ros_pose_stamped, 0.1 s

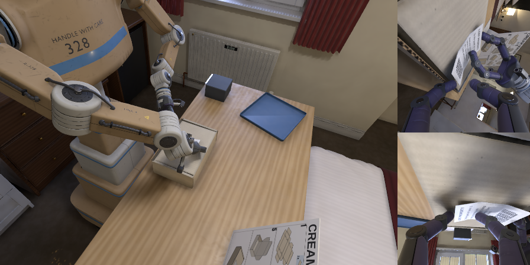R 472 -17 91, -9 65 -76, -99 -14 -1, 35, tips 0 -25 147, 0 27 148. L 372 -4 102, 58 -71 -40, 51 -6 86, 21, tips 0 18 146, 0 -19 146. Base. Camera 672 -502 736, -24 64 -73, 91 42 7
right_pose: {position: {x: 0.4717, y: -0.0166, z: 0.0908}, orientation: {x: -0.710, y: 0.613, z: 0.260, w: 0.230}}
right_gripper: {position: 0.0352}
right_thumb: {thumb_x: 0.0000, thumb_y: -0.0245, thumb_z: 0.1474}
right_index: {index_x: 0.0000, index_y: 0.0273, index_z: 0.1485}
left_pose: {position: {x: 0.3718, y: -0.0041, z: 0.1024}, orientation: {x: 0.722, y: 0.420, z: 0.088, w: 0.543}}
left_gripper: {position: 0.0207}
left_thumb: {thumb_x: 0.0000, thumb_y: 0.0179, thumb_z: 0.1461}
left_index: {index_x: 0.0000, index_y: -0.0194, index_z: 0.1463}
base: {forward: 0.0000, left: 0.0000, turn_left: 0.000}

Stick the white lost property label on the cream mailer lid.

right_pose: {position: {x: 0.4703, y: -0.0184, z: 0.0831}, orientation: {x: -0.709, y: 0.617, z: 0.258, w: 0.225}}
right_gripper: {position: 0.0360}
right_thumb: {thumb_x: 0.0000, thumb_y: -0.0240, thumb_z: 0.1479}
right_index: {index_x: 0.0000, index_y: 0.0273, index_z: 0.1495}
left_pose: {position: {x: 0.3588, y: 0.0026, z: 0.1038}, orientation: {x: 0.720, y: 0.420, z: 0.090, w: 0.545}}
left_gripper: {position: 0.0309}
left_thumb: {thumb_x: 0.0000, thumb_y: 0.0174, thumb_z: 0.1463}
left_index: {index_x: 0.0000, index_y: -0.0291, index_z: 0.1474}
base: {forward: 0.0001, left: 0.0000, turn_left: 0.000}
